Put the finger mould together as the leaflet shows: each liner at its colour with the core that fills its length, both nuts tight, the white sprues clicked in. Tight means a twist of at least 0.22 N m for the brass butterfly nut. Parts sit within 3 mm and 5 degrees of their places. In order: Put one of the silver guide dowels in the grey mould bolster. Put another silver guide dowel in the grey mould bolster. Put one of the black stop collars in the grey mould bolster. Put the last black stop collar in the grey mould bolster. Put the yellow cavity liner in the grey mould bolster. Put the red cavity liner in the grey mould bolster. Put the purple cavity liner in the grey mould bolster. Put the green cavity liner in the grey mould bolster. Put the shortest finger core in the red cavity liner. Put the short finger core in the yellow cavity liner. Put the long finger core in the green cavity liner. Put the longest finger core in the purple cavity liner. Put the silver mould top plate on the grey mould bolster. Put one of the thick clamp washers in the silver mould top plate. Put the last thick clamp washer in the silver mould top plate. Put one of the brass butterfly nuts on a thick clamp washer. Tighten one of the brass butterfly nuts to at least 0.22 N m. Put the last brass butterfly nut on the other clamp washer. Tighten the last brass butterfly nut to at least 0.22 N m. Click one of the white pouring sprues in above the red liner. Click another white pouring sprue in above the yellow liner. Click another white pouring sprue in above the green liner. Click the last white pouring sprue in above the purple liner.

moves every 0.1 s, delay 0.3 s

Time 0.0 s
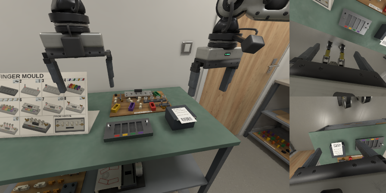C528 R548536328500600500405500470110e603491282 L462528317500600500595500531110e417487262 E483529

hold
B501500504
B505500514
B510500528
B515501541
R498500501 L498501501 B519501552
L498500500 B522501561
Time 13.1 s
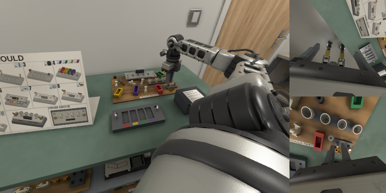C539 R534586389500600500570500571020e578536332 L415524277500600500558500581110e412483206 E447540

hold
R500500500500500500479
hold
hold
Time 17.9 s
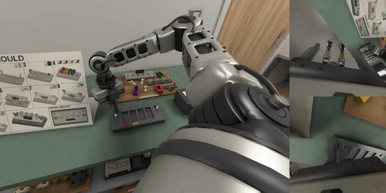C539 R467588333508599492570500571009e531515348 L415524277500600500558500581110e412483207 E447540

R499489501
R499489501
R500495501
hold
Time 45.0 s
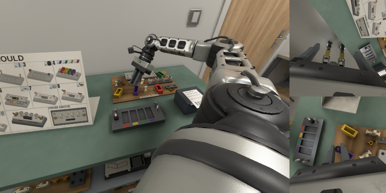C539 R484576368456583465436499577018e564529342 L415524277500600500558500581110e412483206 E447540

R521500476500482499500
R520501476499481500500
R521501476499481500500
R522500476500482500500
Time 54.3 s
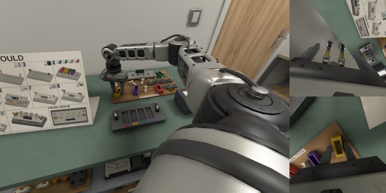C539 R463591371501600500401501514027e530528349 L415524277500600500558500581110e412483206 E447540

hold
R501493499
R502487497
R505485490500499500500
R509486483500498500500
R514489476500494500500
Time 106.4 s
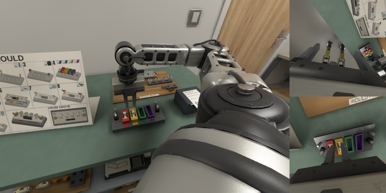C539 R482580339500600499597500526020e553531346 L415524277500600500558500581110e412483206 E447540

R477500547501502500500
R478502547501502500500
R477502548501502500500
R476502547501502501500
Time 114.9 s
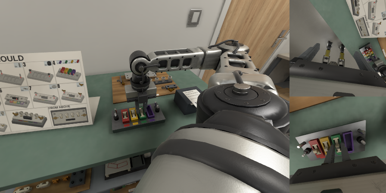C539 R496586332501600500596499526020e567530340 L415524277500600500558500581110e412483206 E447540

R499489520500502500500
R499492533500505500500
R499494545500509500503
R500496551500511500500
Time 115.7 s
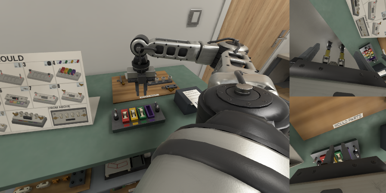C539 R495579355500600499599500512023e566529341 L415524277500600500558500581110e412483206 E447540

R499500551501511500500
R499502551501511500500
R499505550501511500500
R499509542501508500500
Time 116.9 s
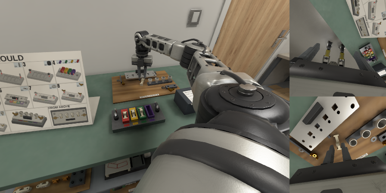C539 R494584401499600499598501480023e543533348 L415524277500600500558500581110e412483206 E447540

R499507499501499499500
R499513499
R500513500
R501509500
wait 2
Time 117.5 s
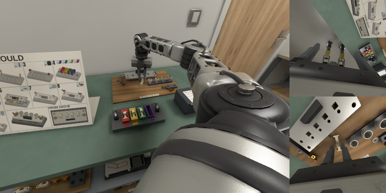C539 R494587401500600500598500481023e543533348 L415524277500600500558500581110e412483206 E447540

hold
R500500500500500500477
hold
hold
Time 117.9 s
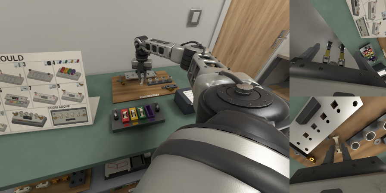C539 R494589401500600500598500481023e543534348 L415524277500600500558500581110e412483206 E447540

hold
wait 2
R500493500
R500486498
R502482492500499500500
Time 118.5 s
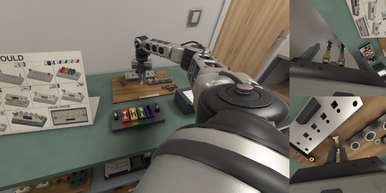C539 R494589401500600500598500481011e543534348 L415524277500600500558500581110e412483206 E447540

R504483486500498500500
R503484477499496500500
R503486468499493500500
R504489458500491500500
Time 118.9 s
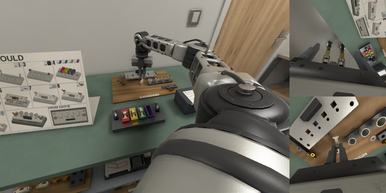C539 R495582398500600501598500483011e547532347 L415524277500600500558500581110e412483206 E447540

R505492451499490500500
R507496447499489500500
R509499446499489500500
R509500446499489500500
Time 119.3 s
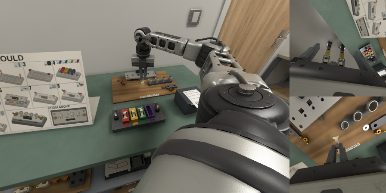C539 R497577383500600501600500493011e556531345 L415524277500600500558500581110e412483206 E447540

R507501447499489500500
R505502448499489500500
R504504450499489500500
R504505456499491500500
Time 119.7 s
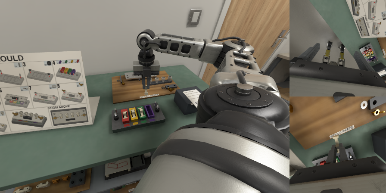C539 R501577360500600501599500510011e569529339 L415524277500600500558500581110e412483206 E447540

R503504464499494500500
R502504477499496500500
R501504490
R501503497499500500500
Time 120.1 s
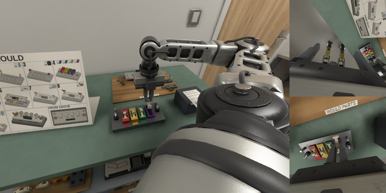C539 R503578339500600501597500525011e575527335 L415524277500600500558500581110e412483206 E447540

hold
hold
hold
hold
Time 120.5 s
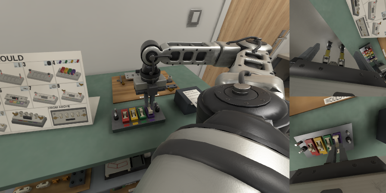C539 R504580335500600500596500527011e576527334 L415524277500600500558500581110e412483206 E447540

R500501500
R501503500
R502505500
R501505500
R500505500
R499505499
R499506499
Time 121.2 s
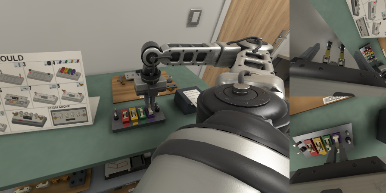C539 R504581335500600500596500526011e577527334 L415524277500600500558500581110e412483206 E447540

R499508500
R499507500
R499505500
R499505499
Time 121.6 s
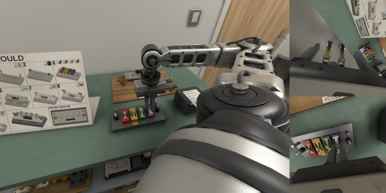C539 R504583335500600500596500527011e576527334 L415524277500600500558500581110e412483206 E447540

R499504500
hold
hold
hold
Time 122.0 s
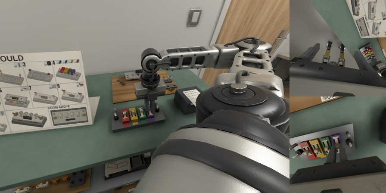C539 R504586335500600500596500527011e576527334 L415524277500600500558500581110e412483206 E447540

R499500500500500501515
R499500500500500501509
R499500500500500500500
hold
hold
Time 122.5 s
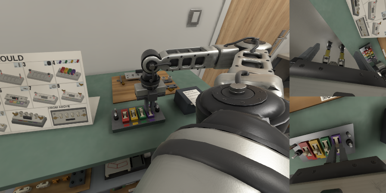C539 R504586335500600500596500527022e576527334 L415524277500600500558500581110e412483206 E447540

hold
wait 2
R500494500
R500487502
R499484510
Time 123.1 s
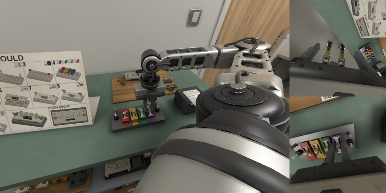C539 R504586335500600500596500527020e576527334 L415524277500600500558500581110e412483206 E447540

R498484520501500500500
R495486534503500501500
R493490546505500502540
R493494551506500502540
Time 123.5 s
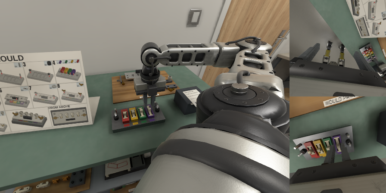C539 R503580339500600501596500526020e576527335 L415524277500600500558500581110e412483206 E447540

R494498552506500502540
R495500553507500502515
R494500553507500502500
R492499553507500503500
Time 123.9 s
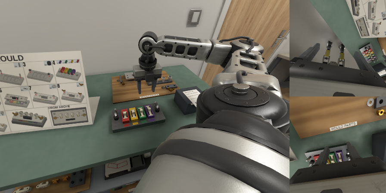C539 R500577358497600507596501526064e573528337 L415524277500600500558500581110e412483206 E447540

R491499554507500503500
R491500552507500502500e480502511
R490500550507500502500e479500511
R492500551507500502500
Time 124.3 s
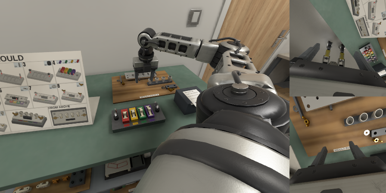C539 R497576381493598516596502526070e567529340 L415524277500600500558500581110e412483206 E447540

R494500553507500502500
R494500553507500502500
R493501550507500503500
R493502544506500502500
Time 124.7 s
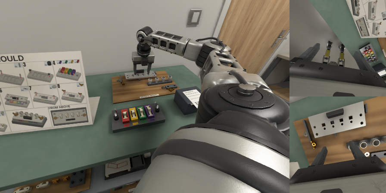C539 R493576407490596526596503527070e553531346 L415524277500600500558500581110e412483206 E447540

R494503536505500501500
R496503522
R498503510
R500502504
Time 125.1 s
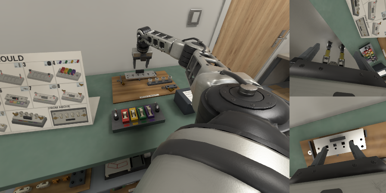C539 R490577424487594532596504527070e542532348 L415524277500600500558500581110e412483206 E447540

hold
R499501500
hold
hold
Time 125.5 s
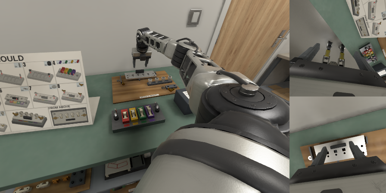C539 R490578428487593534596504527070e535532349 L415524277500600500558500581110e412483206 E447540

hold
R499506500
R498512501499499500500
R498518501
R499521501499500500500
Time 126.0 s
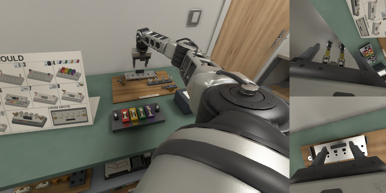C539 R489578428487593534596504527070e535532349 L415524277500600500558500581110e412483206 E447540

R500517501
R500510501
R500504500
hold
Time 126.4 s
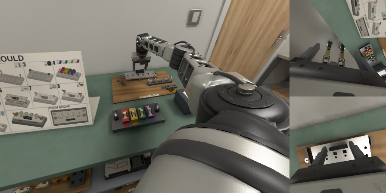C539 R489586429487594533596504528070e533535349 L415524277500600500558500581110e412483206 E447540

hold
hold
R500500500500500500476
hold
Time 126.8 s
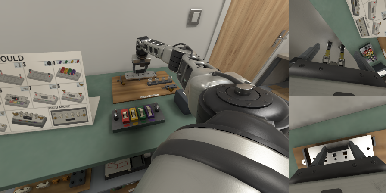C539 R489588429487594533596504528070e533536349 L415524277500600500558500581110e412483206 E447540

hold
hold
hold
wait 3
R500495500
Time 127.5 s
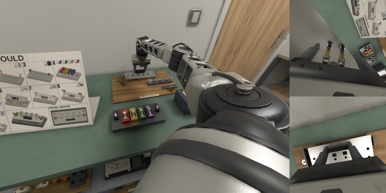C539 R489588429487594533596504528059e533536349 L415524277500600500558500581110e412483206 E447540

R501490500
R501482499
R500479499
R500483499
R500490499
hold
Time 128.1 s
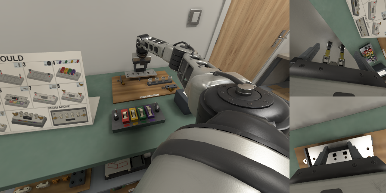C539 R489584429487594533596504528059e534534349 L415524277500600500558500581110e412483206 E447540

hold
hold
hold
hold
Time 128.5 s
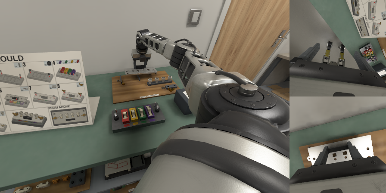C539 R489580428487594533596504528059e534533349 L415524277500600500558500581110e412483206 E447540

R500498492500497500500
R500497484500494500500
R501496479500489500500
R500497477500484500500
R499497478499482500500
R498497479499481500500
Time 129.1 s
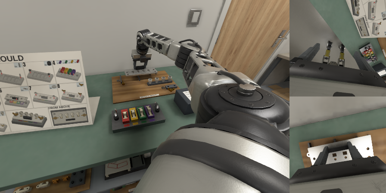C539 R489580424485593532594504534059e539533349 L415524277500600500558500581110e412483206 E447540

R498497480500481500500
R498498480500482500500
R498498480500482500500
R498497480500482500500
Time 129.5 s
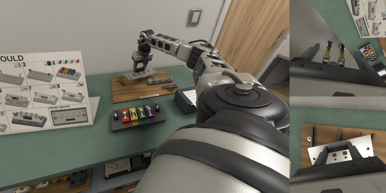C539 R489579414477594527581504559059e549533347 L415524277500600500558500581110e412483206 E447540

R499497480500482500500
R499497480499482500500
R499497481499482500500
R499498481500482499500
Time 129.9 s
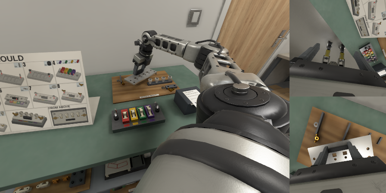C539 R488579406470593520561503579059e556532345 L415524277500600500558500581110e412483206 E447540

R500498480500482499500
R501498480500482500500
R502497480500482500500
R502496479500482500500
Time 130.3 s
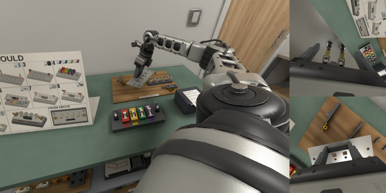C539 R488578396466594509534503594059e560532343 L415524277500600500558500581110e412483206 E447540

R501497479500482500500
R500498479500481500500
R500497479500482500500
R501497478500482500500
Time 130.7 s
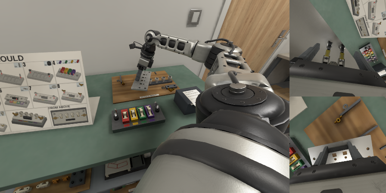C539 R488577388465593501510503600059e563531342 L415524277500600500558500581110e412483206 E447540

R501497478500482500500
R501497479500482500500
R502496480500482500500
R502497480500482500500
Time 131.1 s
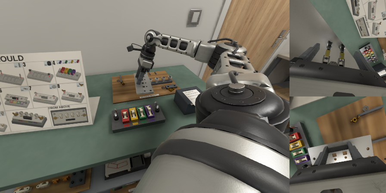C539 R489576377466593490477502597059e566530341 L415524277500600500558500581110e412483206 E447540

R501497480500482500500
R501497480500482499500
R501497479500482500500
R501497479500482500500
